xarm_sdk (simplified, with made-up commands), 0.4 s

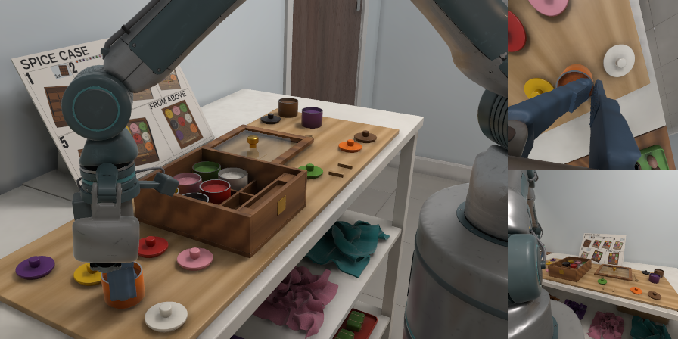R 343 516 849, -6 3 -100, -85 52 6, 5. Base. Camera -175 806 1270, 63 -66 -41, -72 -69 0
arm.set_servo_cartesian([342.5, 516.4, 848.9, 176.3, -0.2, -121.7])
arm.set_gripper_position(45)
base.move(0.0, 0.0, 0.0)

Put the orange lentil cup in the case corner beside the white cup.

arm.set_servo_cartesian([348.2, 498.5, 920.0, 176.3, 0.0, -126.3])
arm.set_gripper_position(2)
base.move(0.1, -0.1, 0.0)
